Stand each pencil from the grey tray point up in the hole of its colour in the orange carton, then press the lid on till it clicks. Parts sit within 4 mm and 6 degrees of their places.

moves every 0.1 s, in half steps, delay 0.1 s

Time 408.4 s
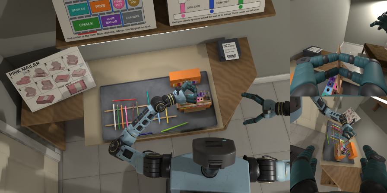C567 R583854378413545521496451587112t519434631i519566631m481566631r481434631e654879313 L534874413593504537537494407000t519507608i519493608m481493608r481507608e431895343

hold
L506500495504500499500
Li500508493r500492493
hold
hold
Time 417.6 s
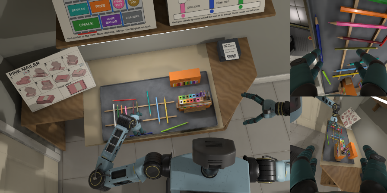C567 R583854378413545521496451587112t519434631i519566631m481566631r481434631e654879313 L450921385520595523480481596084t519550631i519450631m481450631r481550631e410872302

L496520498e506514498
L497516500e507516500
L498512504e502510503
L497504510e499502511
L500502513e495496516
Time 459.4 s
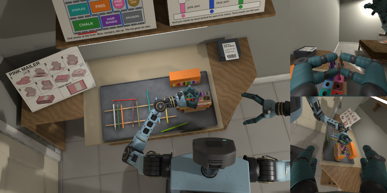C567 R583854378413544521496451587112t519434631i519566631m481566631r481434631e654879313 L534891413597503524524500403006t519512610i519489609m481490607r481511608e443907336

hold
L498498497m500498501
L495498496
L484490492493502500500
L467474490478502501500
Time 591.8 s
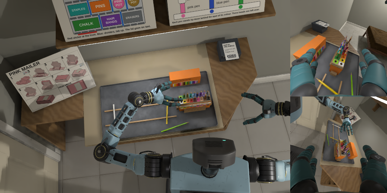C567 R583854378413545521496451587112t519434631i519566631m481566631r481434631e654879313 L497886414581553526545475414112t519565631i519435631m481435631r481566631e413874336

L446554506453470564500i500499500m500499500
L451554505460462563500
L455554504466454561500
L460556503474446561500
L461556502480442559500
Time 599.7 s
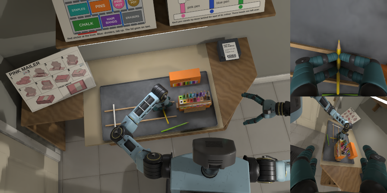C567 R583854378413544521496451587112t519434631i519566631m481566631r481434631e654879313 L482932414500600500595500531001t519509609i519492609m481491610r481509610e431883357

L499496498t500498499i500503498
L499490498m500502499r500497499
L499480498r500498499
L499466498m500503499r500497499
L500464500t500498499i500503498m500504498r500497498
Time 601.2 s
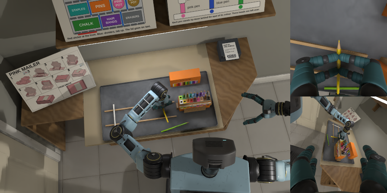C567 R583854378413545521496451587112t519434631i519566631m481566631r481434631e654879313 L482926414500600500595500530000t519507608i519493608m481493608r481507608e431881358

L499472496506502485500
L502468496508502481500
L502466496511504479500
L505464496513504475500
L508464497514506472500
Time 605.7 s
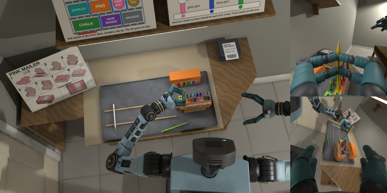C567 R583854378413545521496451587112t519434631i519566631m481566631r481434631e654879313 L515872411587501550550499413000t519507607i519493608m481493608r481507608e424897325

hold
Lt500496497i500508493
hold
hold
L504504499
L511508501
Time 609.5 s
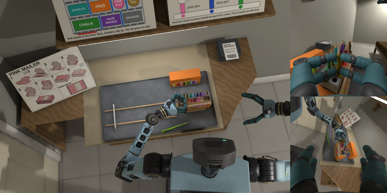C567 R583854378413544521496451587112t519434631i519566631m481566631r481434631e654879313 L517897411587502550550500413005t519511608i519490608m481489608r481510608e434906316

L471470482t500501501i500499501m500499501r500501501
L466448478
L467424480i500499501r500501501
L473404485t500501501
L483410491
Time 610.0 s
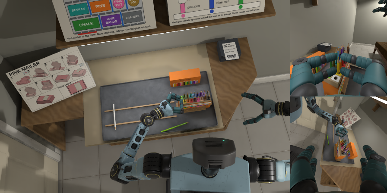C567 R583854378413544521496451587112t519434631i519566631m481566631r481434631e654879313 L511886407586503550550500414007t519511609i519488609m481488609r481511609e427900314

L491440495
hold
hold
hold
hold
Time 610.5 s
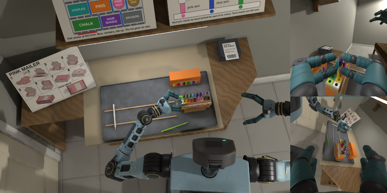C567 R583854378413545521496451587112t519434631i519566631m481566631r481434631e654879313 L509879407587502550550500413008t519512609i519488609m481488609r481511609e423897316

L491504492500506507500t500506500i500494500m500494500r500506500
L483512485499514516500t500515503i500484503m500484503r500516503
L476526478496522531500t500526513i500472516m500472516r500528516
L470540475493530543500t500531520i500468521m500468521r500532521
L468552474490532556500t500539517i500459517m500459517r500541517
L466560473489532564500t500527509i500471508m500471508r500529508
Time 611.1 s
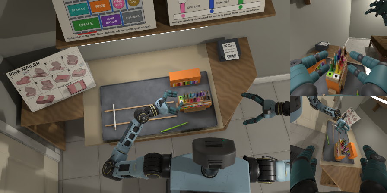C567 R583854378413544521496451587112t519434631i519566631m481566631r481434631e654879313 L506884404590519539538506408068t519543626i519459626m481459626r481541627e418890319

L466564473488526570500i500481502m500481502r500519502
L468568472488520573500t500505500
L468568472487514575500
L468568472489508577500
L469568473491500577500
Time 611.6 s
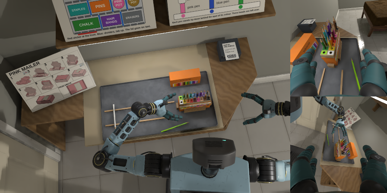C567 R583854378413545521496451587112t519434631i519566631m481566631r481434631e654879313 L500899398575563521518511402112t519566631i519434631m481434631r481566631e411875328

L472568476494492578500
L480566480498488572500
L485560484500484566500
L491552489502486552500
L495544491504488538500
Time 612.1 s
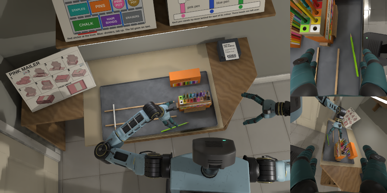C567 R583854378413545521496451587112t519434631i519566631m481566631r481434631e654879313 L494914393533592521517516403112t519566631i519434631m481434631r481566631e416879338

L498530494501492522500
hold
hold
hold
hold
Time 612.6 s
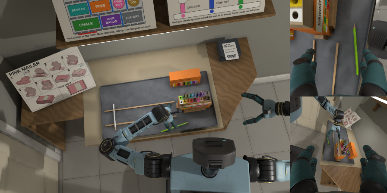C567 R583854378413545521496451587112t519434631i519566631m481566631r481434631e654879313 L493918393520595523519519404112t519566631i519434631m481434631r481566631e419881340

L499508498
L497516500
L494522499
L493524498
L493522498
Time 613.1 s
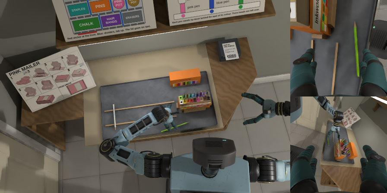C567 R583854378413545521496451587112t519434631i519566631m481566631r481434631e654879313 L493922393520595522519518404112t519566631i519434631m481434631r481566631e418882339

L496518498
L499516498
L499518498
L496516505
L494516512
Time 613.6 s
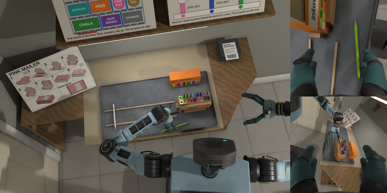C567 R583854378413544521496451587112t519434631i519566631m481566631r481434631e654879313 L492923393520596520519516403112t519566631i519434631m481434631r481567631e419882340

L492514519
L490512523r500496501
L488508524
L488506524r500489504
L493498518
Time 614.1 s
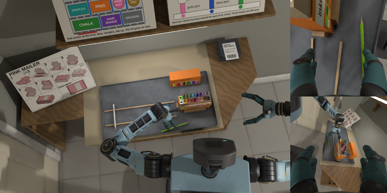C567 R583854378413545521496451587112t519434631i519566631m481566631r481434631e654879313 L491925398520596521520517403112t519566631i519434631m481434631r481570629e419883340

L496488508r500492503
L498478504r500491504
L498468501
L499472498r500500501
Lr500503499
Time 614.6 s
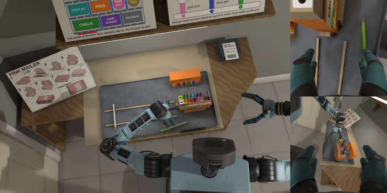C567 R583854378413545521496451587112t519434631i519566631m481566631r481434631e654879313 L490920399520595522519519404112t519566631i519434631m481434631r481563632e419881341

hold
hold
hold
L499470498e505502506
L499442498
L500420500
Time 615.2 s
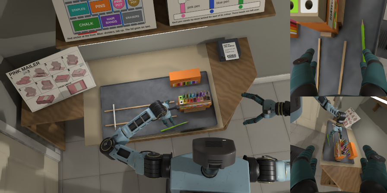C567 R583854378413545521496451587112t519434631i519566631m481566631r481434631e654879313 L490918399520595522519519404112t519566631i519434631m481434631r481566631e419881342

L500412500
L499410498
L499408498
L499406498
L499412498e508466537
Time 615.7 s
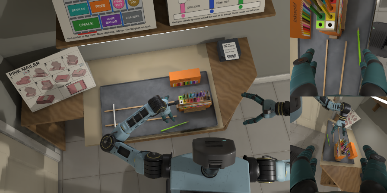C567 R583854378413545521496451587112t519434631i519566631m481566631r481434631e654879313 L490900399520595523519519404112t519566631i519434631m481434631r481566631e421877348

L499436498e502466526
hold
hold
hold
hold
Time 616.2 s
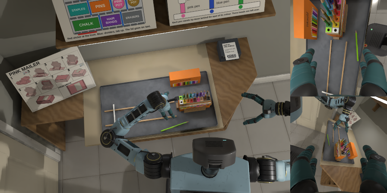C567 R583854378413545521496451587112t519434631i519566631m481566631r481434631e654879313 L490890399520595522519519404112t519566631i519434631m481434631r481566631e421873352

L516520488t500494500i500506500m500506500r500494500
L536542475t500488500i500512500m500512500r500488500
L565566460i500512500m500511500r500488500
L583582451498498501500t500490500i500511500m500511500r500489500
L576592444482492506500t500489500i500511500m500510500r500489500
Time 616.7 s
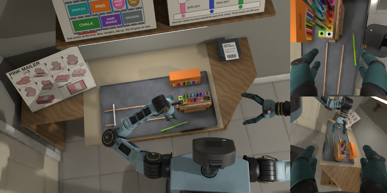C567 R583854378413545521496451587112t519434631i519566631m481566631r481434631e654879313 L499899394520595522520519404091t519553631i519446631m481446632r481553631e425878353

L559600442466484511500t500489497i500511498m500511499r500489496e550538529
L542608453459482519500t500490491i500511493m500510494r500489491e547522535
L533610467464484525500t500485484i500513486m500511488r500485485e550512539
L526598485475490524500t500485484i500515483m500516483r500485484
L522578499485494519500t500488488i500513486m500514485r500488487
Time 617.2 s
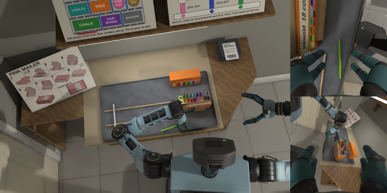C567 R583854378413545521496452587112t519434631i519566631m481566631r481434631e654879313 L508920386506600501529499404050t519532617i519465620m481463622r481533619e435883360

L514550502t500492492i500509490m500511489r500491491
Lt500492496i500508494m500508493r500492495
Lt500491498i500508496m500508496r500492497
Lt500489499i500509498m500508497r500491498
Lt500494500i500511499m500508499r500494499
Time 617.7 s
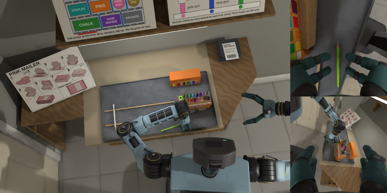C567 R583854378413545521496451587112t519434631i519566631m481566631r481434631e654879313 L510927386501600498530498405022t519517609i519479610m481478610r481520610e439885361

Lt500495499i500505499r500494499
Lt500497500i500505500m500505500r500495500
Lt500498500i500504500m500505500r500495500
Lt500499499i500503499m500503498r500498499
L500508500t500499500i500502500m500503500r500498500
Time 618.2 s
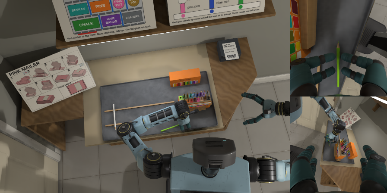C567 R583854378413544521496451587112t519434631i519566631m481566631r481434631e654879313 L510927386501600498530498405009t519512609i519487609m481486609r481513609e439885361

L500526503t500500501
L500538500500498500500t500500501
L500540500
L499532498
L499522498
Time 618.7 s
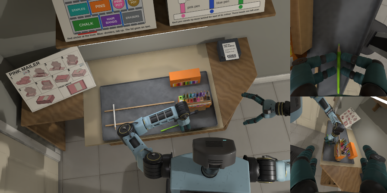C567 R583854378413544521496451587112t519434631i519566631m481566631r481434631e654879313 L510933387501600498531497405008t519512610i519488609m481488609r481512609e439887360

L498514497
L499508496
hold
hold
Lt500495500i500505500m500505500r500495500
hold
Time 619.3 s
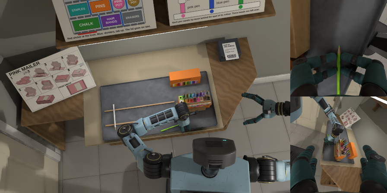C567 R583854378413544521496451587112t519434631i519566631m481566631r481434631e654879313 L510934386501600498531498405006t519511609i519489609m481489609r481511609e439887360

Lt500495500r500495500
L497504500t500500499i500501500m500500501r500499500
Lt500498498i500504497m500503497r500497497
L497502500
L497500500i500503498m500503498
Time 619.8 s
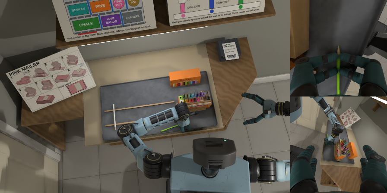C567 R583854378413544521496451587112t519434631i519566631m481566631r481434631e654879313 L510935386501600498531498405000t519508608i519492608m481492608r481508608e439887360

L497494500
L497488500
L496474498r500498499
L498464497r500498499
L499468498i500503498m500503499r500497499
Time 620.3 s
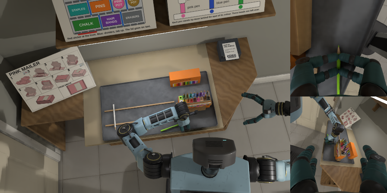C567 R583854378413544521496451587112t519434631i519566631m481566631r481434631e654879313 L510931386501600498531498405000t519507608i519492608m481492608r481508608e439886360

Lt500498499i500504498m500503498r500497498
Lt500497498i500504497m500504497r500496497
L499498498i500505497
Li500505496m500505496r500495496
Lt500496497i500506496m500506496r500494496
L499492498502500499500i500506495m500506495
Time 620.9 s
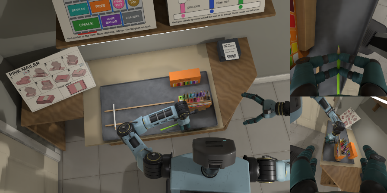C567 R583854378413544521496451587112t519434631i519566631m481566631r481434631e654879313 L510929386501600498531498405000t519507608i519493608m481493608r481507608e439886361

L499478498504500495500i500507495m500507495
L499460498505498491500t500495496i500507494m500507494r500493495
L497446500506498488500i500508494m500508494r500492494
L497436502506496485500
L498430504508496484500
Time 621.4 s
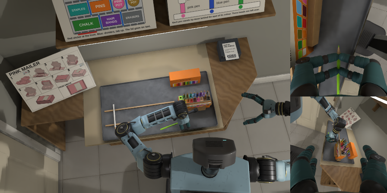C567 R583854378413544521496451587112t519434631i519566631m481566631r481434631e654879313 L510921387507600501532499405000t519507608i519493608m481493608r481507608e436883361

L498426504509496483500
L497422502511496479500
L497422502511496479500
L496420505512496476500e476484488
L496422508512496476500
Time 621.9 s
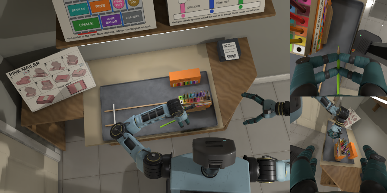C567 R583854378413544521496451587112t519434631i519566631m481566631r481434631e654879313 L510906388521597510535502406000t519507608i519493608m481493608r481507608e431878359

L497424510512494476500
L497428510513494475500
L499430511513494475500
L497430512513496475500
L497430512513496475500
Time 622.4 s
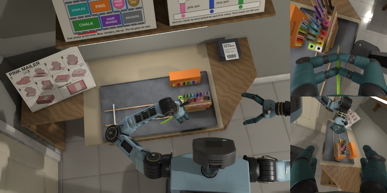C567 R583854378413544521496451587112t519434631i519566631m481566631r481434631e654879313 L510890391537591519539504408000t519507608i519493608m481493608r481507608e426875356

L495430514515494473500
L495430514516494472500
L498434514515494471500
L498438514515494471500
L499440516515494471500
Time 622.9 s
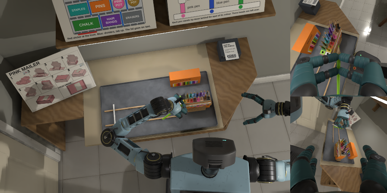C567 R583854378413544521496451587112t519434631i519566631m481566631r481434631e654879313 L510876394553579530543506410000t519507608i519493608m481493608r481507608e421872352

L499444518517494469500
L497446520517494469500
L497452520517494469500
L496454518517494469500
L496458518517494469500
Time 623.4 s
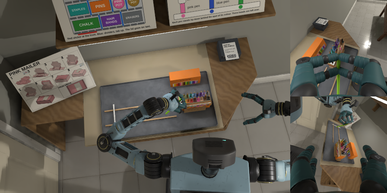C567 R583854378413544521496451587112t519434631i519566631m481566631r481434631e654879313 L510865399566563541548506413000t519507608i519493608m481493608r481507608e417872346

L497460520518494468500
L497464520518492468500
L499468521518492468500e496526468
L499474521517492469500
L500478523518494468500
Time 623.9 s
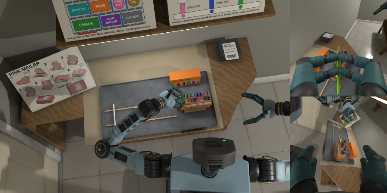C567 R583854378413544521496451587112t519434631i519566631m481566631r481434631e654879313 L510858403575542551554505416000t519507608i519493608m481493608r481507608e415875339

L498484524518494468500
L498488524518492468500
L498492524517492467500
L498498524517492467500
L500506526517492467500
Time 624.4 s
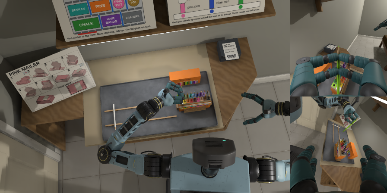C567 R583854378413545521496451587112t519434631i519566631m481566631r481434631e654879313 L510855409580517558558502419000t519507608i519493608m481493608r481507608e418885333

L500516526517492469500
L500528526515494476500
L500538526509496485500
L500546526t500496498m500508493r500493495
L498552524
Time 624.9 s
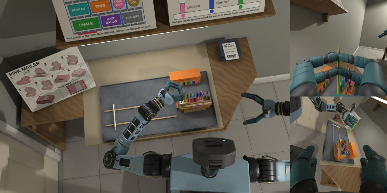C567 R583854378413545521496451587112t519434631i519566631m481566631r481434631e654879313 L510860415579500561561500421000t519507608i519493608m481493608r481507608e422893328

L497552520
L498546514
L499534506
L500522500
hold
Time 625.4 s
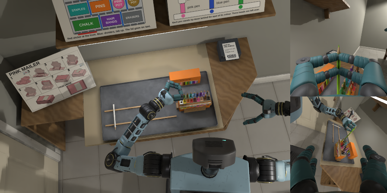C567 R583854378413545521496451587112t519434631i519566631m481566631r481434631e654879313 L510869418579500562562500421000t519507608i519493608m481493608r481507608e423895327

hold
hold
hold
L504502495
L505504494
L505506494
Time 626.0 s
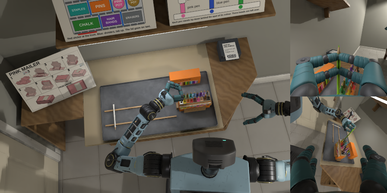C567 R583854378413545521496451587112t519434631i519566631m481566631r481434631e654879313 L511870417579500562562500421000t519507608i519493608m481493608r481507608e423895326

L504506495
hold
hold
hold
L500506500
L500514500
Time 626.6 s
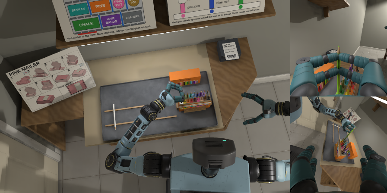C567 R583854378413545521496451587112t519434631i519566631m481566631r481434631e654879313 L511871417579500562562500421000t519507608i519493608m481493608r481507608e424896326

L500520500
L500524500
L500530497
L500540497
L498556497
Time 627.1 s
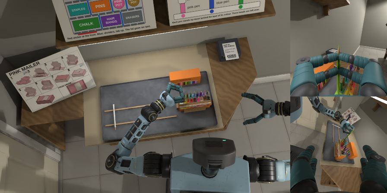C567 R583854378413545521496451587112t519434631i519566631m481566631r481434631e654879313 L511876417579500562562500421000t519507608i519493608m481493608r481507608e424897324

L496568498
L496578498498500501500
L499580498
L500574497
L500564497
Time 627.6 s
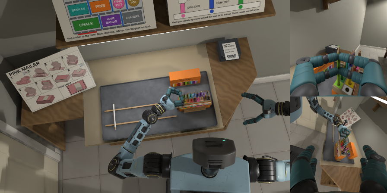C567 R583854378413545521496451587112t519434631i519566631m481566631r481434631e654879313 L511890417579500561561500421000t519507608i519493608m481493608r481507608e429902318

L500542497500500500500
L500522497
hold
hold
hold
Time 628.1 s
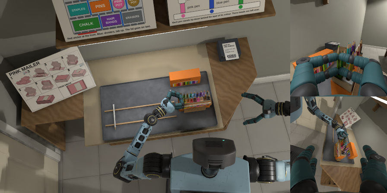C567 R583854378413545521496451587112t519434631i519566631m481566631r481434631e654879313 L511897417579500561561500421000t519507608i519493608m481493608r481507608e432905316

hold
Lt500498498i500504496m500504496r500496497
Lt500500501i500499500m500501500r500501500
Lt500502500i500498500m500498500r500502500
Lt500504500i500496500m500496500r500504500
hold
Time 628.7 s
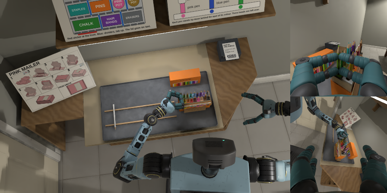C567 R583854378413545521496451587112t519434631i519566631m481566631r481434631e654879313 L511897417579500561561500421002t519509609i519491608m481491608r481509608e432905316

hold
Lm500499501
Li500499501m500499501r500501501
L498498497t500501501
L496498495
L488486494497502502500
L477462490493508508500
